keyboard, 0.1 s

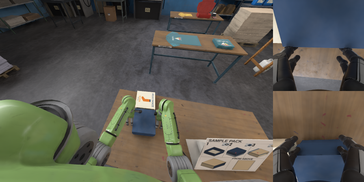R 183 765 279, -2 100 0, -11 0 -99, 112, tips 18 -64 147, 18 64 147, -18 64 147, -18 -64 147. L -47 763 304, 2 100 0, -11 0 -99, 112, tips 18 64 146, 18 -64 147, -18 -63 147, -18 64 147. Base. Camera 852, 0 79 61, 100 0 0

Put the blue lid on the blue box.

R> x1
